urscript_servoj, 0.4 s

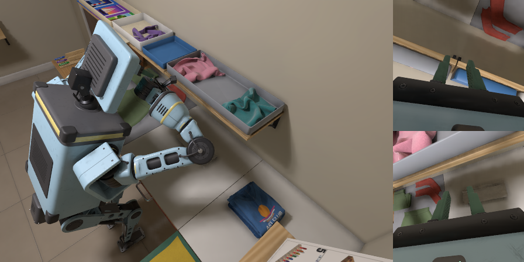R joints 132 36 -62 129 73 -105 -89, 461 -115 1155, 72 13 -68, 1 -99 -17, 34. L joints 134 35 -63 129 74 -104 -88, 459 111 1159, 72 -12 -68, 0 98 -18, 34. Torso joints 374. Base. Camera 11 -764 1831, 44 49 -75, 77 -64 3
servoj([2.3055, 0.6230, -1.0783, 2.2599, 1.2749, -1.8240, -1.5607]) # right
rq_move(177) # right
servoj([2.3348, 0.6140, -1.0992, 2.2538, 1.2873, -1.8172, -1.5357]) # left
rq_move(177) # left
set_torso([0.374])
set_base([0.000, 0.000, 0.0000])

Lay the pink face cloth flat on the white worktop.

servoj([2.2229, 0.6266, -1.0931, 2.2510, 1.2421, -1.8064, -1.5780]) # right
servoj([2.2498, 0.6184, -1.1146, 2.2427, 1.2536, -1.7976, -1.5547]) # left
set_torso([0.418])
